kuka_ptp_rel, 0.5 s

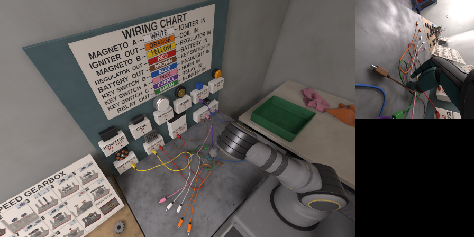R joints -37 60 -56 120 -77 -84 -5, 433 21 53, 39 5 -92, -12 99 0, 5, tips 13 27 104, 13 52 105, 5 37 62. Torso joints 595. Base. Camera 125 401 800, 60 -40 -69, -62 -78 -8

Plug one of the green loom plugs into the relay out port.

PTP_REL {A1 -1.43, A2 -0.22, A3 2.93, A4 4.95, A5 7.57, A6 5.34, A7 4.25}
GRIP(4.6)
